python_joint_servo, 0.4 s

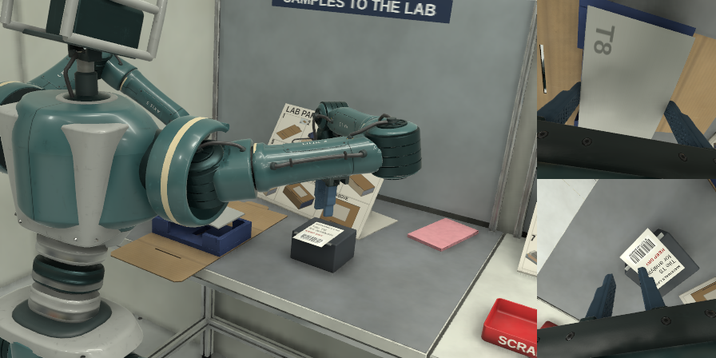R joints 115 63 -114 110 -80 85 -96, 422 -303 166, 0 0 -100, 64 77 0, 32. L joints 111 13 -125 103 -83 56 -11, 435 33 75, 13 -1 -99, 99 -8 13, 109. Torso joints 422. Base. Camera -711 -726 665, 84 42 -34, 46 -88 6
right.servo_j([2.009, 1.108, -1.985, 1.926, -1.393, 1.487, -1.677])
right.gripper.move(0.032)
left.servo_j([1.935, 0.232, -2.175, 1.800, -1.443, 0.982, -0.197])
left.gripper.move(0.109)
torso.move(0.422)
base.move(0.000, 0.000, 0.000)

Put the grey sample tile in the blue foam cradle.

left.servo_j([1.924, 0.229, -2.183, 1.797, -1.457, 0.971, -0.189])
left.gripper.move(0.070)
